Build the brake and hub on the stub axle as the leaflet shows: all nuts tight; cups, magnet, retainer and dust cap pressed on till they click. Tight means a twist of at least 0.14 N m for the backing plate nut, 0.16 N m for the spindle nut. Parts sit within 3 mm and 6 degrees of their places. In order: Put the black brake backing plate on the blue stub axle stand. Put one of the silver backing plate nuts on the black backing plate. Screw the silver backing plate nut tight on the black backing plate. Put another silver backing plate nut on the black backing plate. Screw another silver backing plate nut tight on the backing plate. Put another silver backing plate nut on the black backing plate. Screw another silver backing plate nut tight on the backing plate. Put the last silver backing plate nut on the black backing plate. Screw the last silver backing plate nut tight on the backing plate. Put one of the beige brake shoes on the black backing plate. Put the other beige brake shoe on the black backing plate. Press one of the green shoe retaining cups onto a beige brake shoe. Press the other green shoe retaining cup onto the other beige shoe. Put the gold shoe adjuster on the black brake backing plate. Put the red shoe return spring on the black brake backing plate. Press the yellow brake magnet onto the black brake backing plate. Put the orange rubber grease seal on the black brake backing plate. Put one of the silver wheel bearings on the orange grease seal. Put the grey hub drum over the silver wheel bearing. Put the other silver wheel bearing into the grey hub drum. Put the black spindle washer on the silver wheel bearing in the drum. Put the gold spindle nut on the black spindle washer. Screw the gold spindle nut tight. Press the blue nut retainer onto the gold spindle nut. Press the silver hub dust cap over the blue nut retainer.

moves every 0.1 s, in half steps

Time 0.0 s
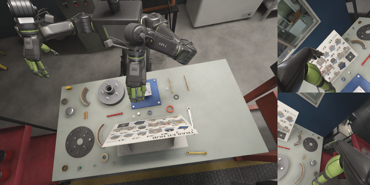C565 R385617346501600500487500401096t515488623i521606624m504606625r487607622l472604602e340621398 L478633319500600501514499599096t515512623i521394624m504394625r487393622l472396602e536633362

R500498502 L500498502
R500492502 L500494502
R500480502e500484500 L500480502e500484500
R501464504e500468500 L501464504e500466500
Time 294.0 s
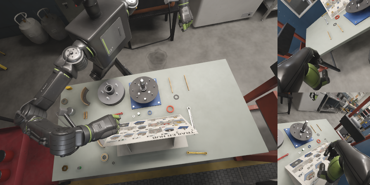C565 R450643278500600503584499555013t517527606i518567608m506544574r490541565l479538559e371626288 L550681448500600500473500596008t518470606i518437608m507457574r490460566l478461560e495611523

R447502384499506503500
R447508384499508503500e525500487
R450518389497508502500e528498488 Le500496500
R457550406497508502500e519504489
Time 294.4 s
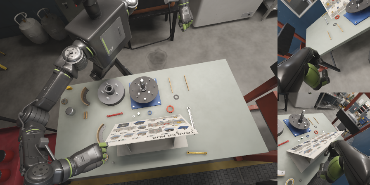C565 R439645252500600503586499550013t517527606i518567608m506544574r490541565l479538559e375626286 L550681448500600500473500596008t518470606i518437608m507457574r490460566l478461560e495611523

R468584430499506503500e509512496
R482608459498506501500
R494620485497506502500
R499628498497508502500
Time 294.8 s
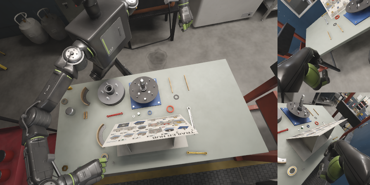C565 R435667242499600503589499546013t517527606i518567608m506544574r490541565l479538559e374629286 L550681448500600500473500596008t518470606i518437608m507457574r490460566l478461560e495611523

R501628502498508501500
R501626502499508498500
R498626501499506498500
R498618501498506501500
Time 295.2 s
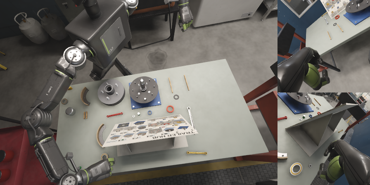C565 R435695242499600503591499541013t517527606i518567608m506544574r490541565l479538559e373633287 L550681448500600500473500596008t518470606i518437608m507457574r490460566l478461560e495611523

R499608503498506501500
R499586503
R499562503
R501530502
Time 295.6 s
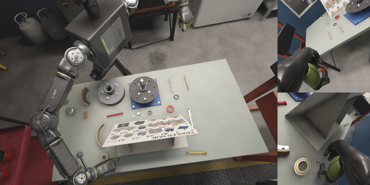C565 R435715242499600503592500538013t517527606i518567608m506544574r490541565l479538559e377640286 L550681448500600500473500596008t518470606i518437608m507457574r490460566l478461560e495611523

hold
R498498501
hold
R498500501500502500500
R500506500500510500500
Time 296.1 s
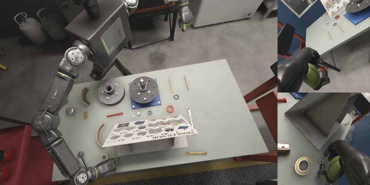C565 R435716242499600502593500537013t517527606i518567608m506544574r490541565l479538559e377641286 L550681448500600500473500596008t518470606i518437608m507457574r490460566l478461560e495611523

R502514499500518500500e494494502
R502518499500522500500e492492503
R502518499500522500500
R500514500500514500500
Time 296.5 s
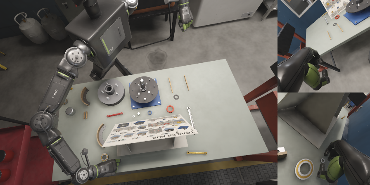C565 R435721241499600503597501522013t517527606i518567608m506544574r490541565l479538559e376640287 L550681448500600500473500596008t518470606i518437608m507457574r490460566l478461560e495611523

R500508500
R501506502
R501508502
R498510501
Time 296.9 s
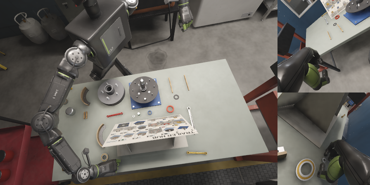C565 R435723241499600503598500522013t517527606i518567608m506544574r490541565l479538559e376641287 L550681448500600500473500596008t518470606i518437608m507457574r490460566l478461560e495611523

R498508501
R498506501500500500500
hold
Ri499501501
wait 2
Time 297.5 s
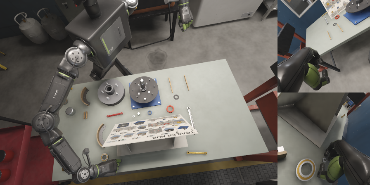C565 R435723241500600503598500521012t517527606i517566607m506544574r490541565l479538559e377641287 L550681448500600500473500596008t518470606i518437608m507457574r490460566l478461560e495611523

R497502499500504500500i499502501
R499502498500508500500t500505500i500496501
hold
hold
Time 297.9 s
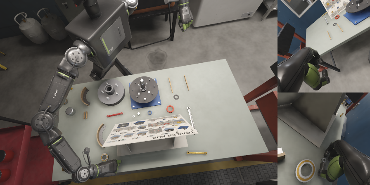C565 R436723241500600503598499518007t517531606i518563607m506544574r490541565l479538559e376641287 L550681448500600500473500596008t518470606i518437608m507457574r490460566l478461560e495611523

Ri500496500
Rt500501500i500496500
Rt500502500i500496500
Rt500503500i500496501
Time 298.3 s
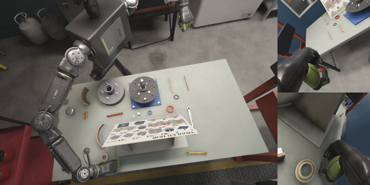C565 R436723241500600503598499518003t517533606i518559607m506544574r490541565l479538559e376641287 L550681448500600500473500596008t518470606i518437608m507457574r490460566l478461560e495611523

Rt500503500i500496501
R497500502t500500499i500499500
R496496501t501502498i501498498m500500498r500500499l500501499
R497492499t501505497i501496497m500500497r500500497l501500497
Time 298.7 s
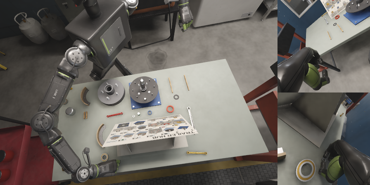C565 R435723241500600503598500518002t518534606i519558607m506544573r490541565l479539559e376641287 L550681448500600500473500596008t518470606i518437608m507457574r490460566l478461560e495611523

R500484500m500500497l501500497
R501478502t500506498i500494498m500500497r500500497l501500497
R499474503i501494498m500500497r500500497l501500497
R498470501m500500497
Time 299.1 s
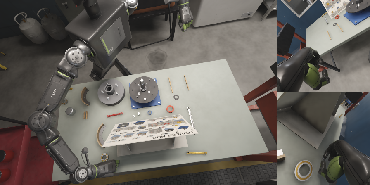C565 R435718241500600503598500518001t517534606i518558608m506544569r490541561l479539555e374639287 L550681448500600500473500596008t518470606i518437608m507457574r490460566l478461560e495611523

R500468500i501494497m500500497r500501497l500500498
R500468500m500500497l500501498
R501480502
Rm500500497r500501497
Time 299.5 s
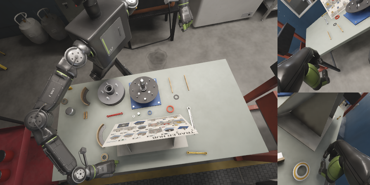C565 R435713241500600503598500518001t517534606i518558608m507544566r490542558l479540553e373636288 L550681448500600500473500596008t518470606i518437608m507457574r490460566l478461560e495611523

Rm500500497l500501499
R498498501
R498494501m500501498r500501499l500501499
R498476501
